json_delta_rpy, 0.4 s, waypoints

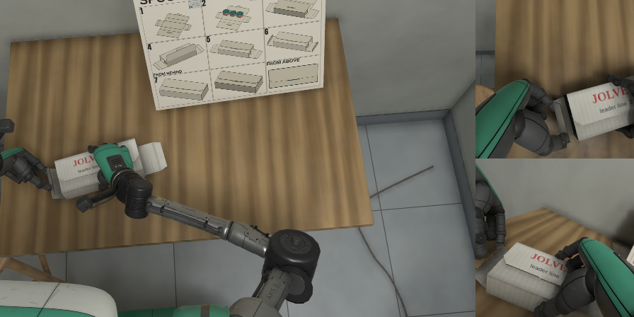R 505 49 35, 15 43 -89, 94 22 26, 57, tips 16 -2 126, 16 96 127, 6 45 63, -10 43 56, -22 42 51. L 483 163 40, -39 -60 -70, -75 -23 62, 24, tips 15 -19 125, 15 -74 126, 7 -44 74, -10 -40 66, -22 -39 60. Base. Camera 63 -249 1241, 35 -2 -94, -7 -100 0

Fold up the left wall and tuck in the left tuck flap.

{"right": {"position": {"x": -0.4, "y": -0.7, "z": -5.8}, "rotation": {"roll": -0.1, "pitch": -0.2, "yaw": -0.3}, "grip": 0.44, "thumb": {"thumb_x": 0.0, "thumb_y": 16.7, "thumb_z": 1.6}, "index": {"index_x": -1.0, "index_y": -13.2, "index_z": 2.1}, "middle": {"middle_x": 0.0, "middle_y": 0.0, "middle_z": -0.1}, "ring": {"ring_x": -0.3, "ring_y": -0.4, "ring_z": -0.5}, "little": {"little_x": 0.7, "little_y": -0.9, "little_z": 0.7}}, "left": {"position": {"x": 0.4, "y": -0.8, "z": -3.1}, "rotation": {"roll": 1.6, "pitch": -4.6, "yaw": 2.0}, "grip": 0.19, "thumb": {"thumb_x": 0.0, "thumb_y": -5.0, "thumb_z": -1.0}, "index": {"index_x": 0.1, "index_y": 5.2, "index_z": -1.0}, "middle": {"middle_x": 0.0, "middle_y": -0.1, "middle_z": 0.0}, "ring": {"ring_x": 0.0, "ring_y": 0.2, "ring_z": -0.6}, "little": {"little_x": 0.1, "little_y": 0.0, "little_z": 0.1}}, "base": {"forward": -0.1, "left": 0.0, "turn_left": 0.0}}
